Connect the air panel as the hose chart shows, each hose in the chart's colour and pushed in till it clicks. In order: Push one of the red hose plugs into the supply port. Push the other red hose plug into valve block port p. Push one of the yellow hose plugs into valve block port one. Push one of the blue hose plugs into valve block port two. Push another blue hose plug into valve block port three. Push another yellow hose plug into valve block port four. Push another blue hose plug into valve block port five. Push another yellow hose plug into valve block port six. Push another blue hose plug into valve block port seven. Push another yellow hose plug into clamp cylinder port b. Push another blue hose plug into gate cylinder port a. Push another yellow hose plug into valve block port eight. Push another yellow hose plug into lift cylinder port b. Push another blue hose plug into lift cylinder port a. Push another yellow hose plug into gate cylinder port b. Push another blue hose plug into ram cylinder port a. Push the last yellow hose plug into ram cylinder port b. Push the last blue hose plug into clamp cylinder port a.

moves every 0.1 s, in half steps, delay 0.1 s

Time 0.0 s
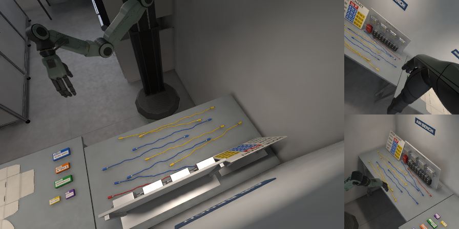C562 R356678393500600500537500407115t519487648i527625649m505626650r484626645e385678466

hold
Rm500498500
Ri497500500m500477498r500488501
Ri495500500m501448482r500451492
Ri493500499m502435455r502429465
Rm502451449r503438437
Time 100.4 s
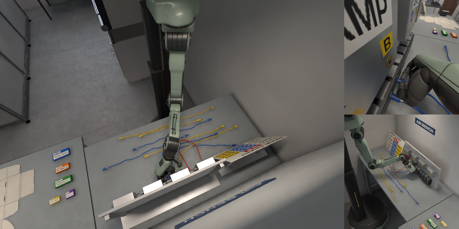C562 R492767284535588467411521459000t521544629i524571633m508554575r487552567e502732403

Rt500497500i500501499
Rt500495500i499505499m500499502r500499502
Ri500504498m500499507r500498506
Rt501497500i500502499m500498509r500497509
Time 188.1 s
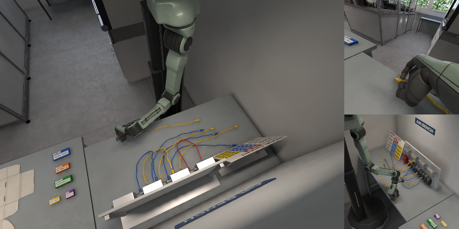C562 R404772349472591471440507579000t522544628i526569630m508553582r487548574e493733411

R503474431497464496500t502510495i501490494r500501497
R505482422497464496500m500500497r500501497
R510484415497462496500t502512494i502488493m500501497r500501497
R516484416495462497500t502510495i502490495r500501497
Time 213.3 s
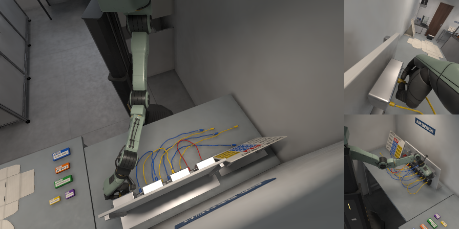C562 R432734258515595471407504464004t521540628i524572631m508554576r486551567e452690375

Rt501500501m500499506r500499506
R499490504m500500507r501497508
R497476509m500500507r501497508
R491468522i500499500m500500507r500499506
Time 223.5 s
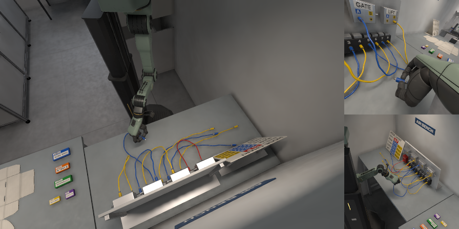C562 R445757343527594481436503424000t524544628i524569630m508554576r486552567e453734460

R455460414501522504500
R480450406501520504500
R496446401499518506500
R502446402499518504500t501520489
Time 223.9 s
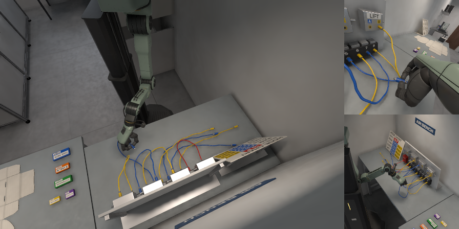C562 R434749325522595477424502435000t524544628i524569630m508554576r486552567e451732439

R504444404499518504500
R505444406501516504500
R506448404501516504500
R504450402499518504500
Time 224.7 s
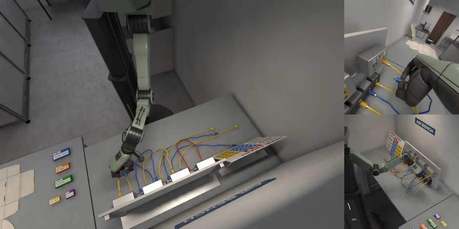C562 R436729282511596474410498457000t523544628i524569630m508554576r486552567e454709393

R514522465498506502500
hold
hold
hold
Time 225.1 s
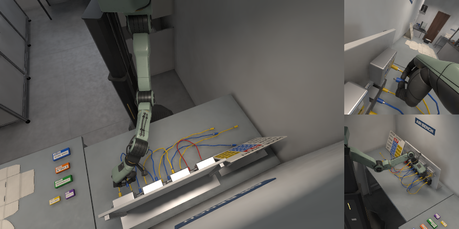C562 R439732272508596473408497462000t523544628i524569630m508554576r486552567e457703386

hold
hold
R500502500
R500502500
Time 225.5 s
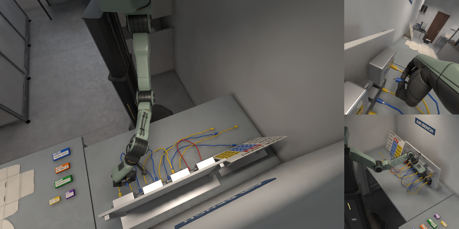C562 R438732273508596473408497461000t523544628i524569630m508554576r486552567e457703387

hold
hold
R506508487491502497500
R512514474485506494500
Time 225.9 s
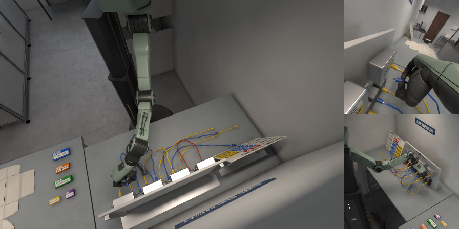C562 R438732273508596473408497461000t523544628i524569630m508554576r486552567e457703387

R514510473
R511502480t501519489i505479486
R506498485498500500500
R504500489
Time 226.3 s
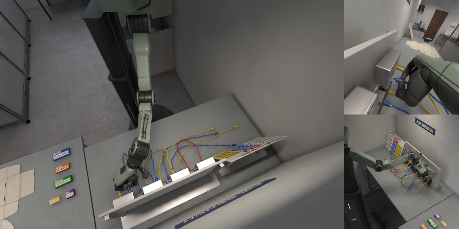C562 R441734267510594466407497464000t523544628i524569630m508554576r486552567e457702385

R505498491
R505500491
R507500491
R507498491
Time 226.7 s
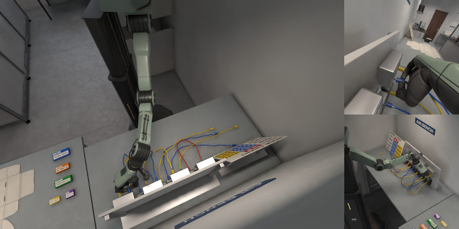C562 R442734265510593466407496464000t523544628i524569630m508554576r486552567e458700383

R509498490
R509498492
R509498494
hold
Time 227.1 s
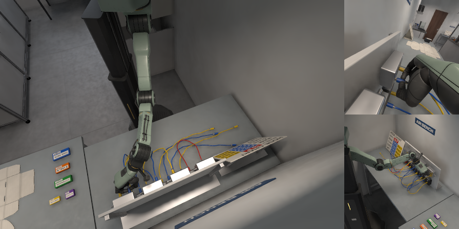C562 R442734265509593466407496465000t522544628i524569630m508554576r486552567e458699383

hold
hold
hold
R512500490
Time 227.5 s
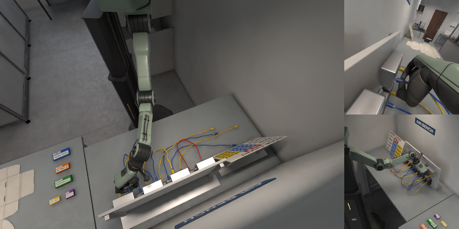C562 R442734265509593466406496465000t522544628i524569630m508554576r486552567e458699383

R520502485
R521502482
R521502480t503518491
R521500480t505519489i504480487
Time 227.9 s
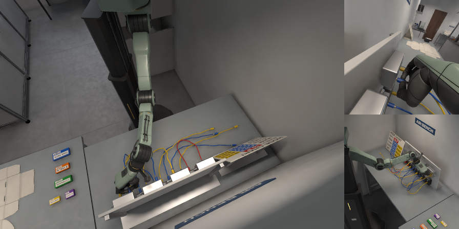C562 R443734264509593466406497465000t520545627i524570630m508554576r486552567e459698382

R516498487
R509498494
R504500501
R501500506
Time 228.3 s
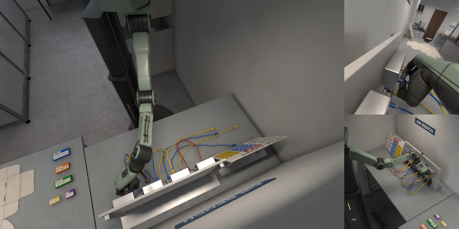C562 R443734263510593465406497465000t520545627i525570631m508554576r486552567e459697381

R501500508
R501500508
hold
hold
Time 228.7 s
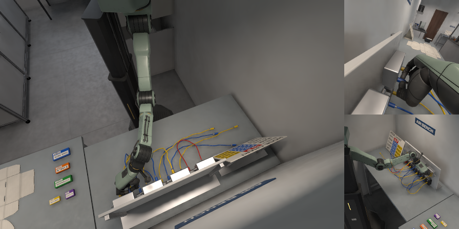C562 R443734263510593465407496465000t522545627i525570631m508554576r486552567e459699383

Rt502515492i502484491
Rt501505497i501494497
Rt500499500i500500501
Ri500501500
Rt500499500
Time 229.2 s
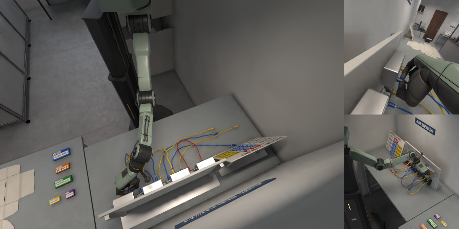C562 R443734264510593466407496464000t522545627i526571631m508554576r486552567e459699382

Rt500499500i500501499
Rt500497500i500502499
hold
hold
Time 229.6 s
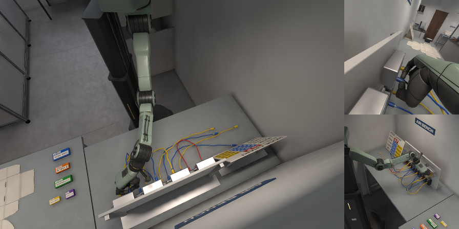C562 R443734264510593466407496464002t522543627i526573631m508554576r486552567e459699383

hold
R498496502
R499486506
R496474513t500499501i499500500m500499506r500498505
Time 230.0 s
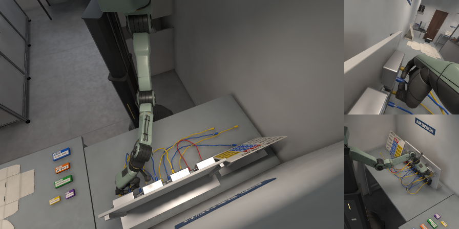C562 R443734264510593466407496464003t522541627i526574631m508554576r486552567e459699383

R490468526t500498501m500498509r500496508
R485468541m500499510r500497509
R488470559500498500500i499500500m499500507r500499507
R498476573502496500500m499501505r500500505
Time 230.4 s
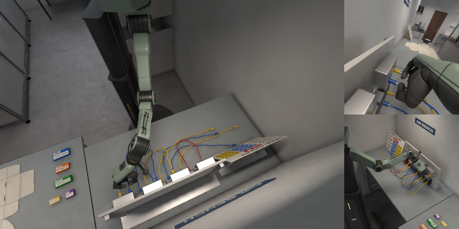C562 R441727271510593465407496464004t522540628i525574630m508552585r487549575e458703386

R531488576502486500500
R564496570502478498500m500500502
R582500565502476498500r500500501
R586502563504476497500
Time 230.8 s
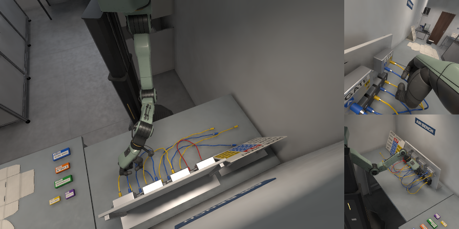C562 R450724288514593467411497454005t522540628i524574630m508552589r487549579e459713398

R586504563504474497500
R585504561502472498500
R586504563502474498500
R587506562504476497500
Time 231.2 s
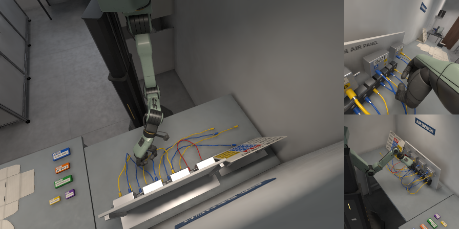C562 R468725301521593471422498437005t522539628i524574630m508552589r487549580e463720409

R587510560504476497500
R585514561502476498500
R583522561502476498500
R583530559502478498500
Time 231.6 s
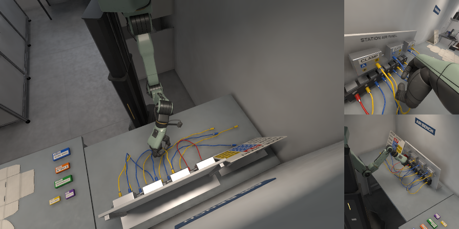C562 R487727315527593476434500425005t522539628i524574630m508552589r487549580e466725419

R581538558502476498500
R578542556501474496500
R578544554501474496500
R576546554502474498500
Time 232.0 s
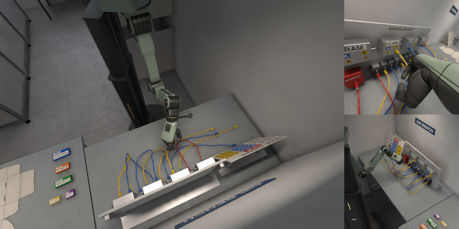C562 R505736328532593482449501414005t522539628i524574630m508552589r487549580e467729431

R576548556504474497500
R576548556503476495500
R576546554501476496500
R576546554502476498500
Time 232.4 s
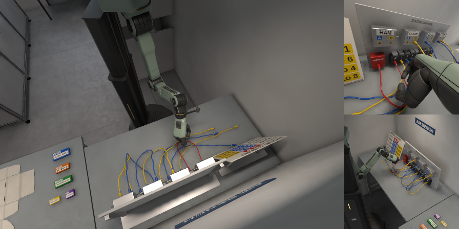C562 R522746341536593490466503406005t522539628i524574630m508552589r487549580e466731440

R576546556502476498500
R576546554501476496500
R576546554501474496500
R576546552501474496500
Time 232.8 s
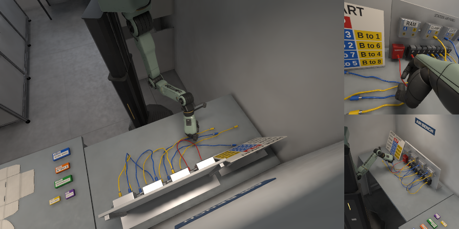C562 R539756353538592497484504401005t522539628i524574630m508552589r487549580e465733446

R569542549501478496500
R562540544500480498500
R557538539500482498500
R555538537502484498500
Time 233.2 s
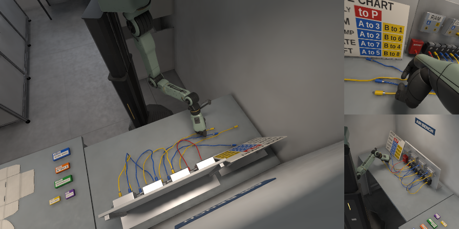C562 R554766364539592504500504400005t522539628i524574630m508552589r487549580e465733448

R553538538502484498500
R548536535502484498500
R530522521500490498500
R509506507500496498500
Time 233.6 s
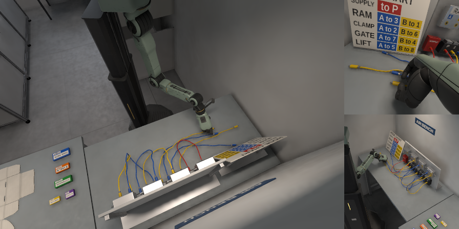C562 R565774372539592510512505401005t522539628i524574630m508552589r487549580e467733449

R500498500
hold
hold
hold
hold
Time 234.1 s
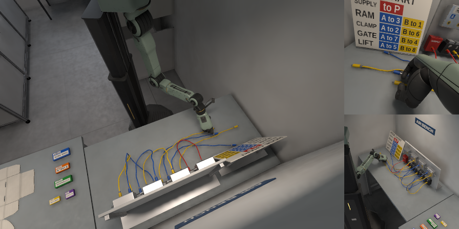C562 R565774373540591510513505401005t522539628i524574630m508552589r487549580e467733449

R502498500
hold
hold
hold
R507514495500504500500
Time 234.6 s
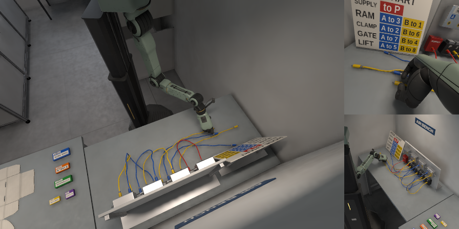C562 R566774373540591510513505401005t522539628i524574630m508552589r487549580e468733448

R512526490500506500500
R507526495500504500500
R500520502
R497512509
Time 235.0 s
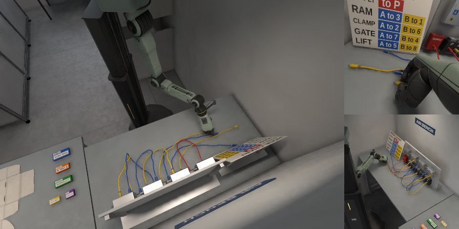C562 R568778371540591509510505401005t522539628i524574630m508552589r487549580e469732448

R496504513
R494500515
R494502515
R498508511
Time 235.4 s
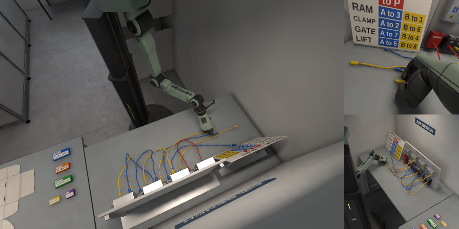C562 R567779374540591509510505401005t522539628i524574630m508552589r487549580e467733449

R499512504
R500508498
R501502494
hold
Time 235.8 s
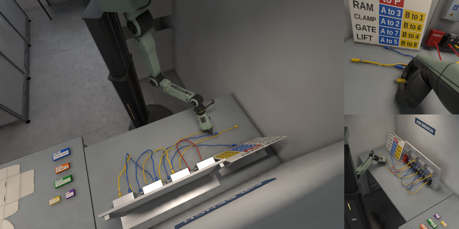C562 R566781375540591509510505401005t522539628i524574630m508552589r487549580e467733450

hold
hold
Rt500503500i500497500
Rt500504500i500495500
hold
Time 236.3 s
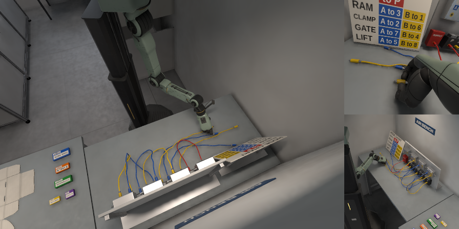C562 R566781374540591509510505401003t522541628i524573631m508552589r487549580e467733450

Rt500498500i500498500
Rt501506497i501493496m500500499r500500498
Rt502515492i503486491m500500496r500500496
Rt503522487i504481487
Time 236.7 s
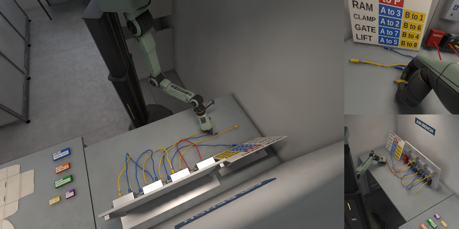C562 R566781374540591509510505401000t522542628i524569630m508552589r487549579e467733450

Rt503521488i504482489m500500496r500500496
R500486500500506500500i504480488m500500496r500500497
R498462500502516502500t502520489m500500496r500500497
R480444499504522501500m500500496r500501497
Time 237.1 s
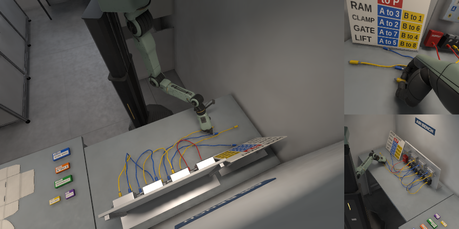C562 R566779374540591508506505400000t523544627i524569630m508552583r487549574e467733450

R448440494502520502500m500500496r500501497
R419452489502518502500
R401474488504518501500m500500497r500501497
R394492487504520501500
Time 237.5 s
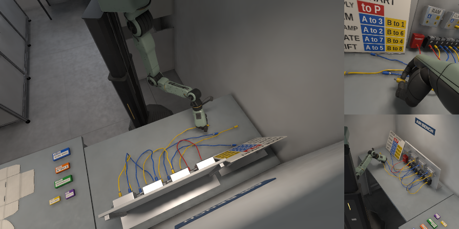C562 R553768373541591503491508401000t523544628i525569630m508552579r487550571e464733452

R394500487502520502500m500501498r500501497
R394500485502518502500
R392500484502518502500
R393498481502518502500
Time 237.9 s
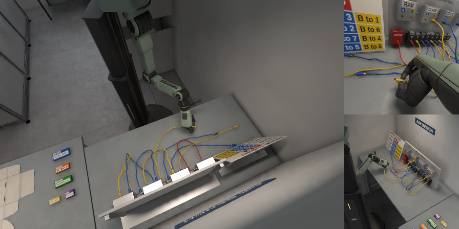C562 R530767369541591500477510403000t523544628i525569630m508553577r487551568e453734459

R393494479503518504500
R395492477501518504500
R396490475501518504500
R396488473502518502500
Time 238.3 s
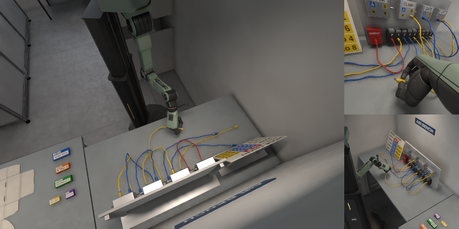C562 R507766364540592496464511407000t523544628i525569630m508553576r487551567e448734467

R398486470502518502500
R398486470503518504500
R398486470503518504500
R398486470501518504500
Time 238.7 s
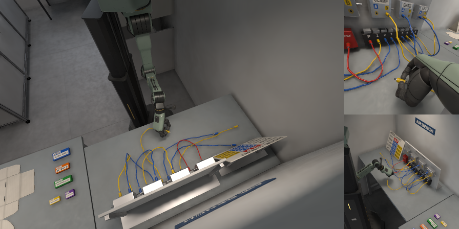C562 R484762358539592493453513413000t523544628i525569630m508553576r487551567e450734469

R396486471501520504500
R399482466503520504500
R404476459503520504500
R419466451503520504500
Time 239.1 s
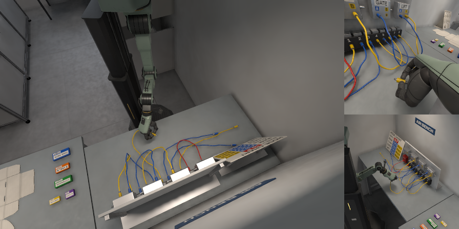C562 R462759351536593489441514421000t523544628i525569630m508553576r487551567e453734465

R439450437503522504500
R463438427503522504500
R489430423503520504500
R507428420504520501500
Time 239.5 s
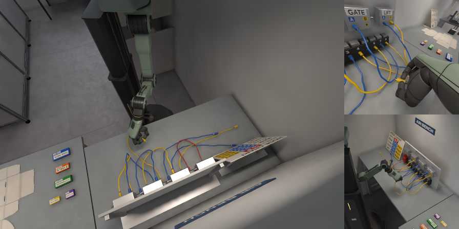C562 R451747337533593485429515431000t523544628i525569630m508553576r487551567e453733447

R512430417502518502500
R514436415502516502500
R513446411502516502500
R515454406502516502500
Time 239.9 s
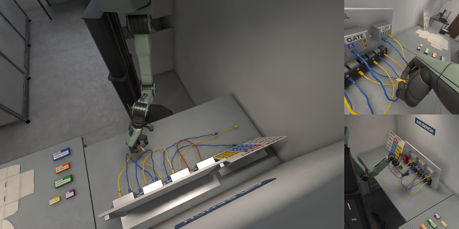C562 R453733318531594483420516442000t523544628i525569630m508553576r487551567e454727421

R514464402502518502500
R516478400500518502500
R516494402500518502500
R520512414500516502500
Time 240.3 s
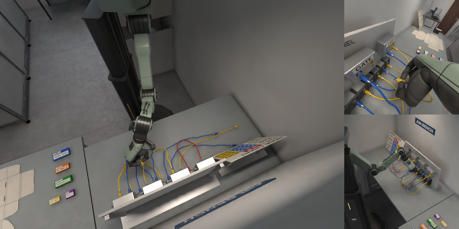C562 R457727296527594482413516454000t523544628i525569630m508553576r487551567e458715400

R523530429500514502500
R517532455498510500500
R507516483
R502504500
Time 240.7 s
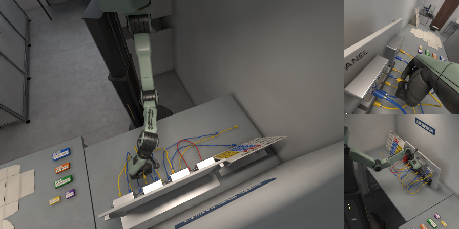C562 R460732282525595480409516462000t523544628i525569630m508553576r487551567e462705389

hold
hold
hold
R507512483491504497500
